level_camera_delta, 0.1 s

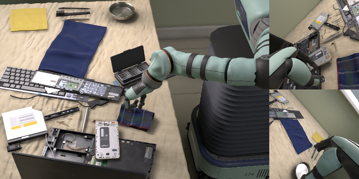R 100 880 1470, 0 100 0, -99 0 -11, 81, tips 13 -10 103, 18 89 104, 3 90 105. L 38 1061 945, 7 100 3, 92 -7 38, 11, tips 13 -23 105, 13 -56 105, 5 -37 62. Camera 1171, 2 72 69, 100 -3 0

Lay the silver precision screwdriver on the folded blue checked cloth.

R500500500500500500500 L500500500500500500501t500500500i500498500m500500500
